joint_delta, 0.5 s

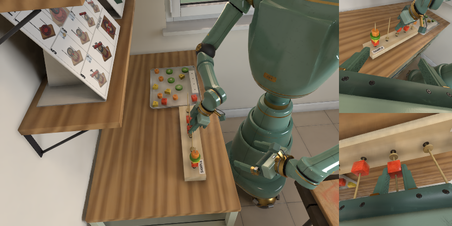R joints 40 16 -64 84 47 -110 -50, 488 -132 858, 37 -29 -88, 61 79 0, 27. L joints 32 33 -28 76 128 -89 -55, 487 162 972, 5 -89 -45, -100 -5 0, 110. Torso joints 430. Camera 986 400 1719, -41 -56 -72, -77 64 -6

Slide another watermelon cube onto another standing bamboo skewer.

R500496489475483534490497
